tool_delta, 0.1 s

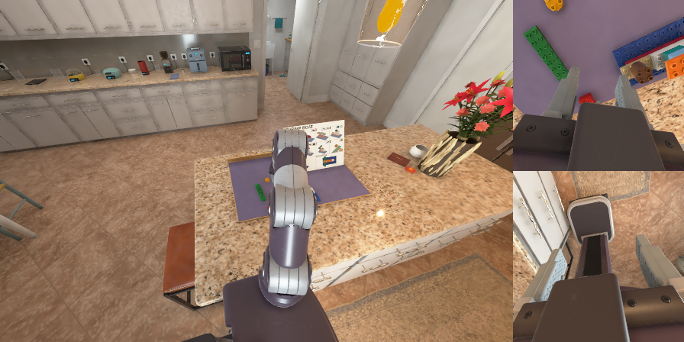R 406 523 -101, 0 100 0, 24 0 -97, 94. L 120 678 611, 7 98 16, 93 -1 -37, 50. Base. Head 76 45. Camera 1743, 0 70 71, 100 0 0

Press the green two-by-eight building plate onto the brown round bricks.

R500500500500500500500 L489460502505492468500
